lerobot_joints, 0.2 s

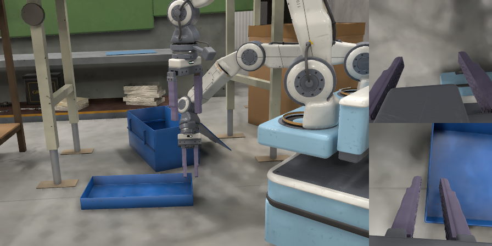R joints -19 81 54 34 63 47, 723 95 60, -35 40 -85, 74 67 0, 26. L joints 23 4 129 0 47 -23, 551 300 343, 0 0 -100, 0 -100 0, 80. Torso joints 35. Camera -80 1011 580, 64 -72 -27, -75 -66 -3
{"right_j1.pos": -19.1, "right_j2.pos": 81.5, "right_j3.pos": 54.0, "right_j4.pos": 33.5, "right_j5.pos": 62.6, "right_j6.pos": 46.7, "right_grip.pos": 33, "left_j1.pos": 23.0, "left_j2.pos": 3.9, "left_j3.pos": 129.3, "left_j4.pos": 0.0, "left_j5.pos": 46.9, "left_j6.pos": -23.0, "left_grip.pos": 100, "t1.pos": 34.6}

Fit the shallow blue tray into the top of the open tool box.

{"right_j1.pos": -19.9, "right_j2.pos": 85.1, "right_j3.pos": 51.4, "right_j4.pos": 34.2, "right_j5.pos": 61.4, "right_j6.pos": 46.5, "right_grip.pos": 28, "left_j1.pos": 23.0, "left_j2.pos": 3.9, "left_j3.pos": 129.3, "left_j4.pos": 0.0, "left_j5.pos": 46.9, "left_j6.pos": -23.0, "left_grip.pos": 100, "t1.pos": 34.7}
